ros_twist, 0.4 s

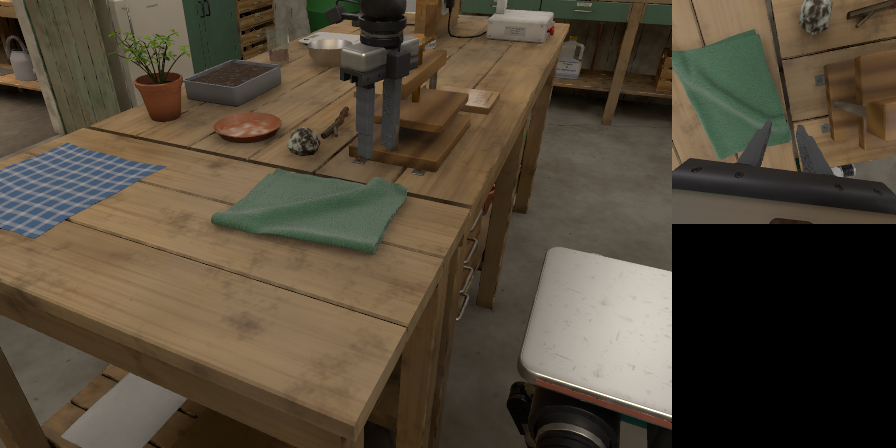R 565 21 938, 3 -2 -100, -32 -95 1, 46. Camera 265 761 1280, 39 -76 -53, -90 -44 -2

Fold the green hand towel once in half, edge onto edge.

twist: {linear: {x: 0.120, y: 0.014, z: -0.003}, angular: {x: -0.04, y: -0.07, z: 0.73}}
gripper: {position: 0.046}
